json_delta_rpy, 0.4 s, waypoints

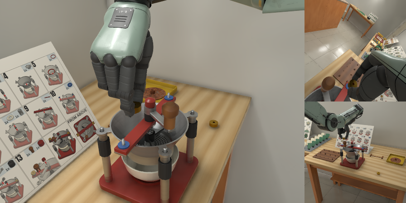R 666 147 247, 0 0 -100, -32 95 0, 10, tips 20 35 149, 21 74 150, 8 54 76, -13 52 67. Base. Camera 387 444 482, 54 -68 -50, -79 -61 -2

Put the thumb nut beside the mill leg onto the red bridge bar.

{"arm": {"position": {"x": 3.7, "y": 26.7, "z": -27.8}, "rotation": {"roll": -0.2, "pitch": -0.3, "yaw": 13.5}, "grip": 0.00, "thumb": {"thumb_x": 1.0, "thumb_y": 10.1, "thumb_z": -2.3}, "index": {"index_x": 1.8, "index_y": -9.3, "index_z": -2.5}, "middle": {"middle_x": 0.0, "middle_y": -0.8, "middle_z": 0.5}, "ring": {"ring_x": 0.0, "ring_y": 0.0, "ring_z": -0.1}}, "base": {"forward": 0.1, "left": 0.0, "turn_left": 0.0}}
